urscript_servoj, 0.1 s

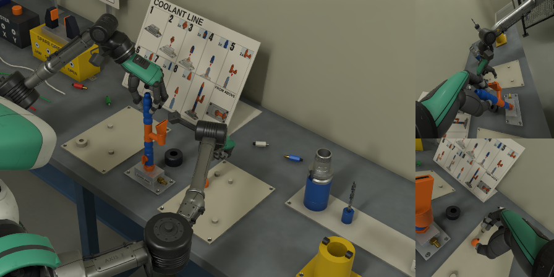R joints 101 10 -82 60 -93 58 -162, 648 93 90, -12 17 -98, 81 59 0, 40, tips 15 19 124, 24 75 125, 6 74 125, -10 40 66, -22 39 59. L joints 88 50 -38 99 88 -93 0, 533 193 240, 1 -3 -100, -70 71 -3, 15, tips 15 -31 124, 24 -61 125, 6 -62 125, -10 -43 56, -22 -42 51. Torso joints 180. Camera -70 -1083 1249, 41 67 -62, 86 -50 3
servoj([1.7669, 0.1743, -1.4309, 1.0472, -1.6303, 1.0071, -2.8338]) # right
rq_move(148) # right
set_thumb([0.015, 0.019, 0.124]) # right
set_index([0.024, 0.075, 0.125]) # right
set_middle([0.006, 0.074, 0.125]) # right
set_ring([-0.010, 0.040, 0.066]) # right
set_little([-0.022, 0.039, 0.059]) # right
servoj([1.5355, 0.8709, -0.6672, 1.7347, 1.5345, -1.6271, -0.0061]) # left
rq_move(214) # left
set_thumb([0.015, -0.031, 0.124]) # left
set_index([0.024, -0.061, 0.125]) # left
set_middle([0.006, -0.062, 0.125]) # left
set_ring([-0.010, -0.043, 0.056]) # left
set_little([-0.022, -0.042, 0.051]) # left
set_torso([0.180])

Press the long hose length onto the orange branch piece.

servoj([1.7668, 0.1748, -1.4310, 1.0484, -1.6305, 1.0070, -2.8331]) # right
rq_move(149) # right
set_middle([0.006, 0.075, 0.125]) # right
set_ring([-0.010, 0.041, 0.066]) # right
set_little([-0.021, 0.040, 0.059]) # right
servoj([1.5369, 0.8704, -0.6672, 1.7342, 1.5350, -1.6287, -0.0057]) # left
rq_move(237) # left
set_thumb([0.016, -0.033, 0.124]) # left
set_index([0.024, -0.059, 0.125]) # left
set_middle([0.006, -0.060, 0.124]) # left
set_little([-0.021, -0.042, 0.051]) # left
